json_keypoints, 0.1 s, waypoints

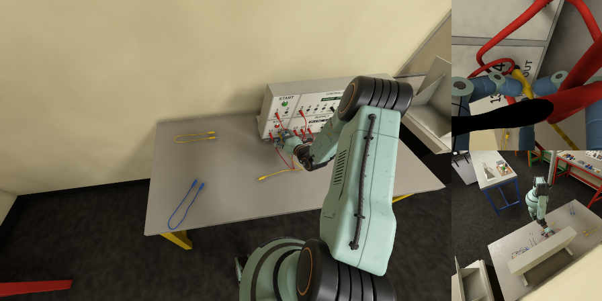R 575 -182 62, 89 12 -45, -46 29 -84, 15, tips 0 -14 133, 14 9 132, -14 8 132. Base. Head -9 54. Camera 40 199 762, 58 -9 -81, -15 -99 0
{"arm": {"points": [468.9, -196.9, 115.2, 583.5, -187.5, 76.5, 567.2, -177.2, 46.9], "thumb": [0.0, -13.9, 133.0], "index": [14.1, 8.6, 132.4], "middle": [-14.2, 8.4, 132.4]}, "base": [0.0, 0.0, 0.000], "head": [-0.151, 0.949]}

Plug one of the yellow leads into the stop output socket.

{"arm": {"points": [467.3, -197.2, 112.7, 579.4, -185.7, 69.4, 567.6, -178.3, 48.3], "thumb": [0.0, -8.1, 130.8], "index": [9.5, 5.8, 129.9], "middle": [-9.5, 5.5, 129.9]}, "base": [0.0, 0.2, 0.000], "head": [-0.148, 0.948]}
